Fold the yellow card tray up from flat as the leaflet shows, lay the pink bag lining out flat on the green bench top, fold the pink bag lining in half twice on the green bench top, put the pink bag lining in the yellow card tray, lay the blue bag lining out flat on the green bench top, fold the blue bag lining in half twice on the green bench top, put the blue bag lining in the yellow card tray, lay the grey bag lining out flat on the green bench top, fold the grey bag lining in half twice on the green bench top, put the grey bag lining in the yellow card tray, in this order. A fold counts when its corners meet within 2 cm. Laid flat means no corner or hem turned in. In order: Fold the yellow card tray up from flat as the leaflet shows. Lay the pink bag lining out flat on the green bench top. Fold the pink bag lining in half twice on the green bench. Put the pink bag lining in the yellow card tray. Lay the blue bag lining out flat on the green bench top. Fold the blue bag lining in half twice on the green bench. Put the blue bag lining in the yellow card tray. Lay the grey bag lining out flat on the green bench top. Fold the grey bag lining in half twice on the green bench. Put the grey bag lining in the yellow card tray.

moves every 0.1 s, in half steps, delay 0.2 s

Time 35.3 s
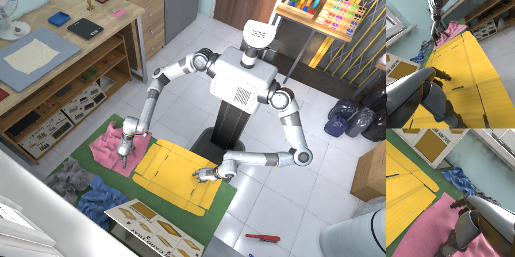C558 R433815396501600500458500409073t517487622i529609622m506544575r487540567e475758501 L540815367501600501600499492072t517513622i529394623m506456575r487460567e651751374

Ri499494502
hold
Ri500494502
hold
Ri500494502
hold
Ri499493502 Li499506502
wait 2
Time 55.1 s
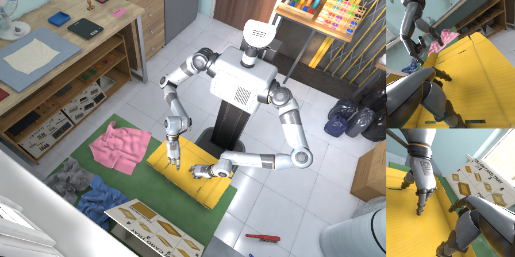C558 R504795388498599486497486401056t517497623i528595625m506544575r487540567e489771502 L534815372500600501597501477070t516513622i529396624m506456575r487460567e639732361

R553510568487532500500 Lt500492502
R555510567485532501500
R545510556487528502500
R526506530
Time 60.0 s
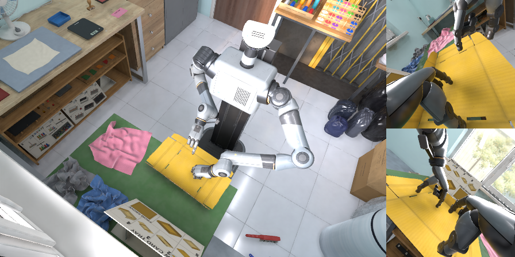C558 R531803409481591464460460418042t517506620i527586621m506544575r487540567e539771536 L535811370502600500597498477059t518508622i528409627m506456575r487460567e640729360

R547576477t500499499i500500498r500500499 L478540460i501487497
R529564477t500500499i500500498r500500499 L492552484
R507536474t500508496i499491494m500500498r500500499 L502536499
R487514469t500499498i500501498m500500501r500500501 Li500496499
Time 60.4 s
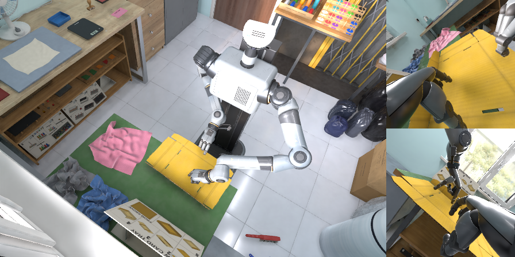C558 R545817407478589461457455421030t517515612i527579615m506544575r487540566e543774531 L530815363502600500596498472069t517513622i529398625m506456575r487460567e634729359

R474506459t500501500i500499500m500500501r500500501 L504528500
R472504460t500497498i500504499
R482488473t500499498i500502499 Li500498499
R492470488i500502499 Lt501501500i500498499
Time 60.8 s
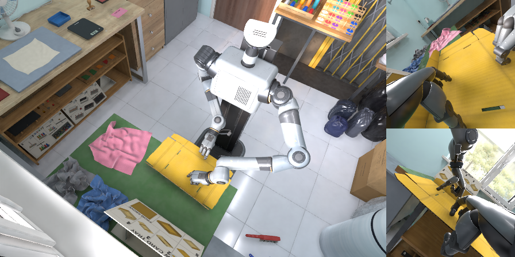C558 R543819401479589460458454422027t517516609i527576610m506544575r487540567e543777525 L531815363500600500596500472070t516513622i529395624m506456575r487460567e634730359

R494458492
R489456487e493504495
R483458479498500501500i500499500e474512484 Lt501501500
R480462472496500502500t500502499e476512478 L504526503499500494500
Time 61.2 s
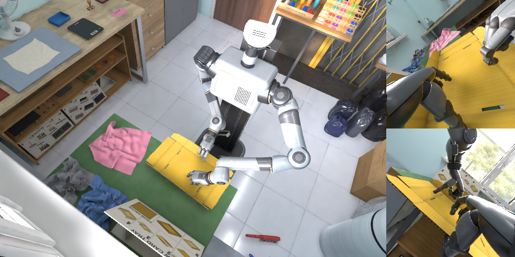C558 R541814398479589460458455421030t517514609i527578609m506544575r487540567e543778524 L531815363500600500596500472071t517513622i529395623m506456575r487460567e634730359

R477470467495500503500t500503498
R473480462493500504500
R471492459493500504500t500504498
R467504456493500504500
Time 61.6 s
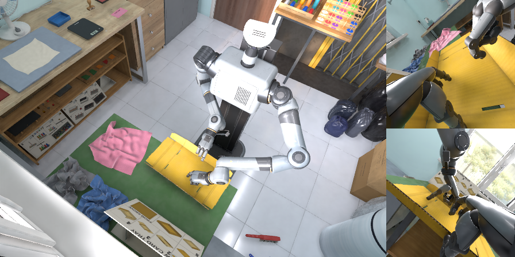C558 R537807393477587457459452423030t517514608i527577609m506544575r487540567e539780520 L531815363500600500596500472071t517513622i529394623m506456575r487460567e634730359

R467514454t500504498e466516463 Li500500499
R466524458e451516459 Li500501500
R468532462e460512464 Li500503501
R471538467500502500500e477508471 Li499506502
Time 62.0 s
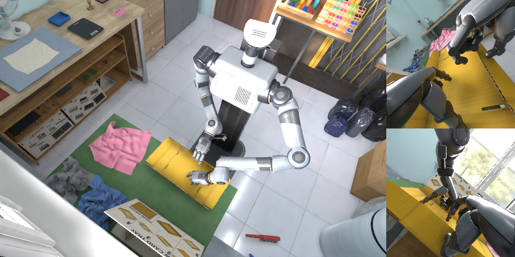C558 R532807385475585454460448425027t517517607i527577609m506544575r487540567e533783513 L531815363500600500596500472071t517513622i529394623m506456575r487460567e634730359

R477536476t501499501 Li499510503
R483532484t501496502 Lt503499501i498513504
Lt504498501i499515505
R488526488t501495502 L507526501i498517505
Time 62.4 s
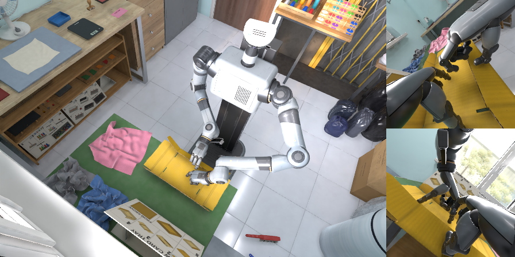C558 R530809382476585454459448425024t517520605i527577609m506544575r487540567e531783510 L530815363500600499596500472075t515515621i529392622m506456575r487460567e633730359

R499510503t501494503 L509526500t504497501i498518504
R514494520t501493503 Lt504496502i498517504
R526482536502500499500e528488540 L509526500
R529478550504500498500t500495501e533482549 Lt503494502
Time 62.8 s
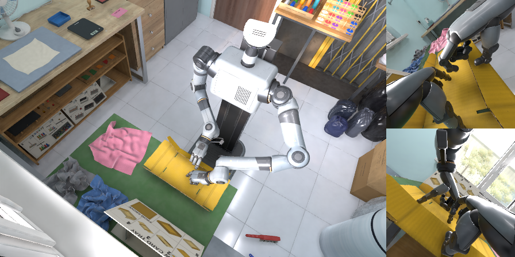C558 R530808383476586454459448425026t518518607i527577609m506544575r487540567e532783512 L530815363499600500596501472075t516516621i529394623m506456575r487460567e634730359

R509486565505500497500 L511526499t503493503
R479496575507500496500t499502499 Lt503492503
R454500580507500496500
R447500575505500497500 Lt503491503
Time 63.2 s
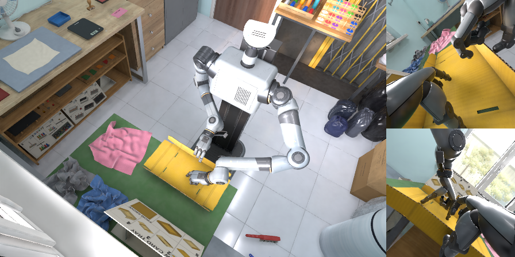C558 R534805396477587457458451423032t518512609i527577609m506544575r487540567e535778525 L530815363499600500596501471075t517516621i529394623m506456575r487460567e634730359

R465500546
Rt500501500 L511526499t503491503
Lt502491503
R500502496 Lt502491503
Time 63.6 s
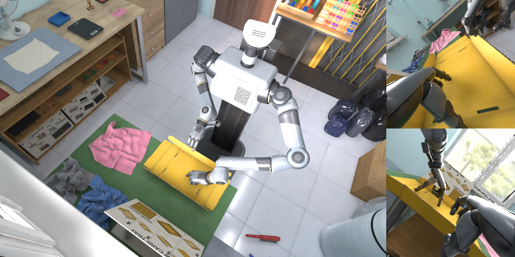C558 R525804409479589459458454422029t517515608i527577609m506544575r487540567e531771536 L530815363499600500596501471073t517515621i529394623m506456575r487460567e634730359

R499502498
Lt502490503
R496504497
hold
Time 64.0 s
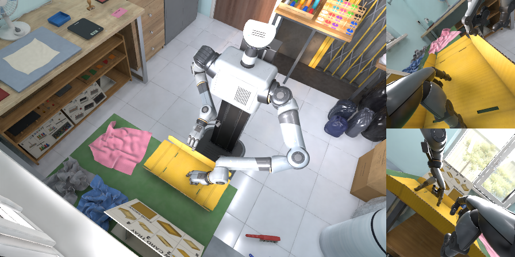C558 R526804409479589460457454422028t517516608i527577609m506544575r487540567e532772536 L530815363500600500596500471073t517514621i529394623m506456575r487460567e634730359

hold
hold
R460492519500496500500t500495506i500506506 Lt501490503
R420480541498494501500t500490512i501511513e440452551
R405472551496492502500t500485515i501513515e432434562 Lt501490503
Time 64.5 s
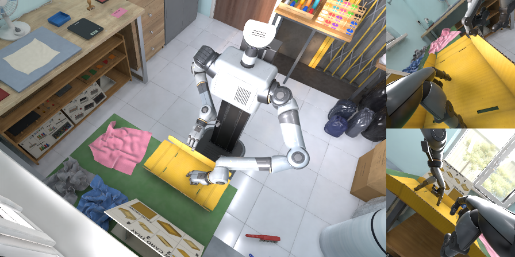C558 R525805409479589459458454422028t517516608i527577609m506544575r487540567e530770538 L530815363500600500596500471072t518514622i529394623m506456575r487460567e634730359

R406476550495492503500e446428558 Lt501490503
R415492544495492503500i500505504e471436550 Lt501490503
R423510533496494502500
R436524496t500499500
